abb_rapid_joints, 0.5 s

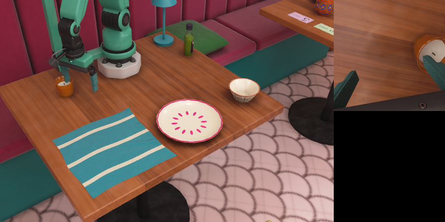R joints 64 2 144 36 0, 108 -218 823, -2 4 -100, -90 -44 0, 110. Camera 1139 -616 1578, -62 46 -64, 60 80 1
MoveAbsJ [63.6,2.0,144.4,36.1,0.1], vmax, fine, tool0;
g_MoveTo 110.0;

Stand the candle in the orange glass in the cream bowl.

MoveAbsJ [63.8,4.5,145.2,32.8,-0.1], vmax, fine, tool0;
